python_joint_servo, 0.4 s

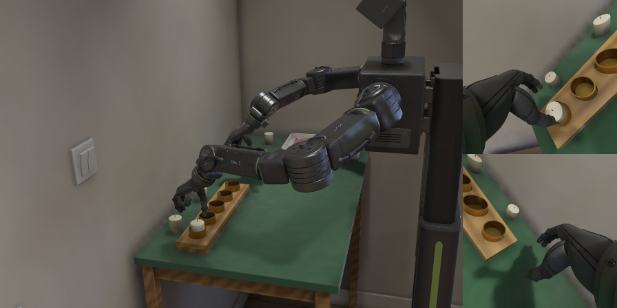R joints 76 39 -88 105 46 -62 57, 552 -79 117, 1 1 -100, 95 32 1, 58, tips 13 4 105, 20 75 106, 5 75 105, -8 34 56, -18 33 50. L joints 61 69 -73 100 62 -48 29, 551 339 103, -1 -1 -100, -99 15 1, 59, tips 13 -3 105, 20 -75 105, 5 -75 105, -8 -34 55, -18 -33 50. Torso joints 785. Base. Camera -6 1525 749, 32 -88 -35, -94 -33 -5
right.servo_j([1.319, 0.677, -1.544, 1.837, 0.809, -1.082, 0.993])
right.gripper.move(0.058)
right.move_thumb(0.013, 0.004, 0.105)
right.move_index(0.020, 0.075, 0.106)
right.move_middle(0.005, 0.075, 0.105)
right.move_ring(-0.008, 0.034, 0.056)
right.move_little(-0.018, 0.033, 0.050)
left.servo_j([1.073, 1.206, -1.276, 1.744, 1.083, -0.842, 0.504])
left.gripper.move(0.059)
left.move_thumb(0.013, -0.003, 0.105)
left.move_index(0.020, -0.075, 0.105)
left.move_middle(0.005, -0.075, 0.105)
left.move_ring(-0.008, -0.034, 0.055)
left.move_little(-0.018, -0.033, 0.050)
torso.move(0.785)
base.move(0.000, 0.000, 0.000)

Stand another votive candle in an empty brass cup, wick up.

right.servo_j([1.314, 0.912, -1.533, 1.885, 0.834, -1.053, 1.000])
right.move_middle(0.006, 0.075, 0.105)
left.servo_j([1.092, 1.157, -1.271, 1.715, 1.042, -0.876, 0.548])
left.move_thumb(0.012, -0.003, 0.105)
